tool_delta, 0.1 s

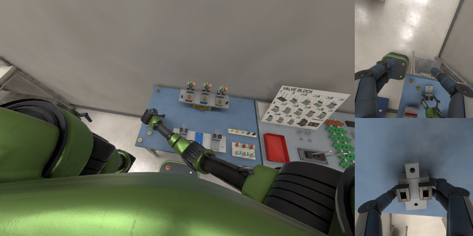R -168 850 379, 0 100 0, 2 0 -100, 50, tips 0 -33 145, 12 34 147, -12 34 147. L -515 631 246, 0 100 0, 4 0 100, 70, tips 0 44 145, 12 -43 146, -12 -43 146. Base. Camera 884, 0 90 44, 100 0 0

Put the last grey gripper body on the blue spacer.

R512504467500500523485t500525493i500478495m500479495 L500500500500500500501t500501500 B500500500
